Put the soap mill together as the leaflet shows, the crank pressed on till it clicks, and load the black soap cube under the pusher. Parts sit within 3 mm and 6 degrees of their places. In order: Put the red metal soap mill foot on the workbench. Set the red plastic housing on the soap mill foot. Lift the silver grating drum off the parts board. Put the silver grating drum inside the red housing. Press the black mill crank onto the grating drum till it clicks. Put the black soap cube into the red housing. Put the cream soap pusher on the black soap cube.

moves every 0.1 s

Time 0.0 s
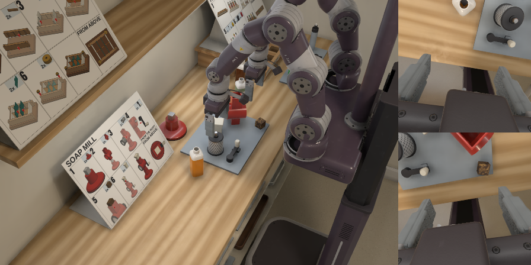C545 R552771579500600500548500588094e590656575 L514761521500600500548500587094e554651501

R501499500500500500480 L501499500500500500464
R502500506500496502500 L495504510501500501500
R502501516499489505500 L484512525502500503500
R502503523499484506500 L477517537502500504500
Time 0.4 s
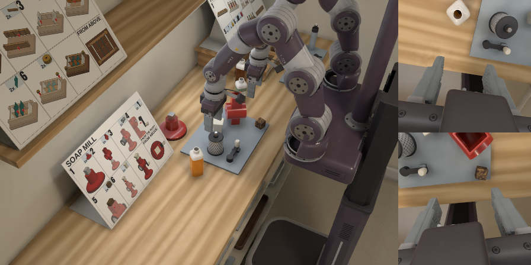C545 R552772583496600499539503592074e591656576 L509765528498600502548500588058e551653504

R501503526499483507500 L474517543502500505500
R501503526499483507500 L474516543503500505500
R503503525499483507500 L475516542503500505500
R504504525499483507500 L475517540504500505500
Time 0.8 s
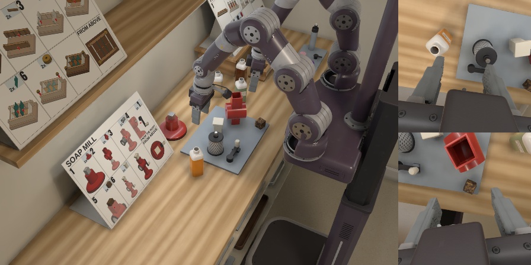C545 R552774594487599494515508599074e593656583 L498772545492600504548500588058e542661515

R503505525499483507500 L475519540504500505500
R502505525500482507500 L475519540504500505500
R502504525500482508500 L474519541503500505500
R502503525500483508500 L474518542503500506500
